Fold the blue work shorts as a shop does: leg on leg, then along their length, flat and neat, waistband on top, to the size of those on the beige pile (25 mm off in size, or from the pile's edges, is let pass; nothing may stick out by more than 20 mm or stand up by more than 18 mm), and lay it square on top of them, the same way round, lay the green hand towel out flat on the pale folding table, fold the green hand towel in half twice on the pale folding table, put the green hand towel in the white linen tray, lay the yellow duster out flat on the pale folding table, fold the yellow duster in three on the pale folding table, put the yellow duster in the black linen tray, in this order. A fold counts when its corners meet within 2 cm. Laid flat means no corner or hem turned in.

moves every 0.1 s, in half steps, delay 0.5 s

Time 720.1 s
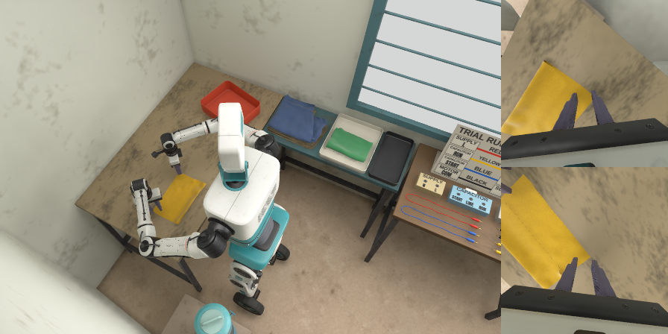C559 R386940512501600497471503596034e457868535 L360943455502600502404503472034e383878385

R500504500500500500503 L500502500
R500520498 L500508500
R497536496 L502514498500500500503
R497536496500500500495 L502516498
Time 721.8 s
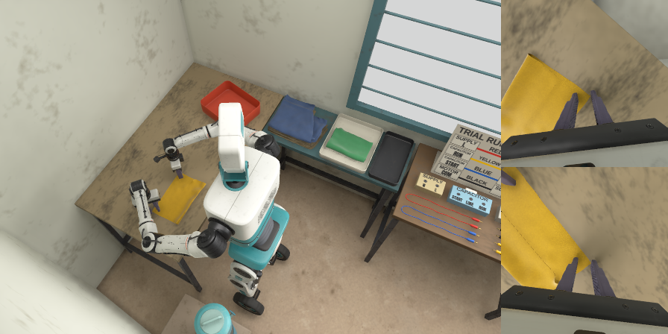C559 R385950511500600497471502596032e457872533 L358950457502600502404503472032e385880387

R503504491 L509504503
R503504491500498500490 L508504501500500500490
R503504493500498500493 L504504501500500500496
R503504493498500498490 L506504501500500500492
R503504493
R503504493500500500490 L504504501500500500496
R503504493500500500496 L504504501
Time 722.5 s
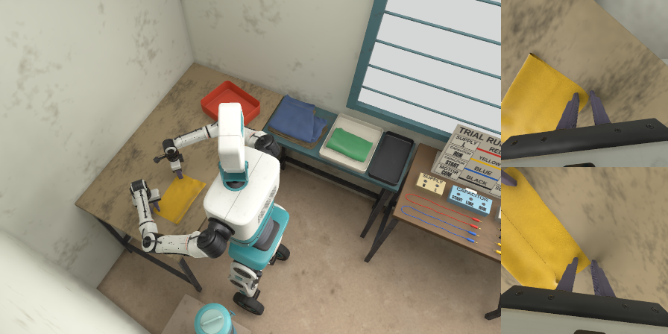C559 R386950510500600498471502596022e457872532 L359950457502600502404503472021e385880387

L504504499
L504504499
hold
hold
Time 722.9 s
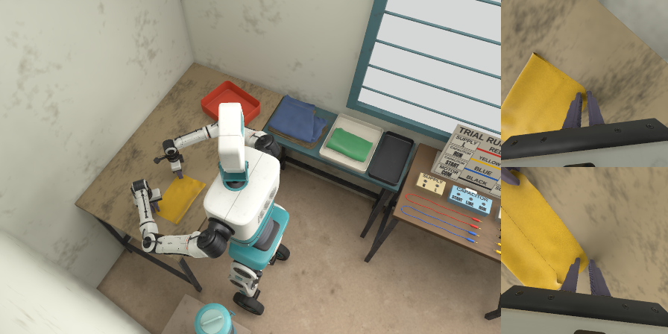C559 R386950509500600497471503596012e457873532 L360950458502600502404503472009e385880387

R502504498500500500497 L502504500500500498497
hold
R502504498500500498505
L502504500498500500506
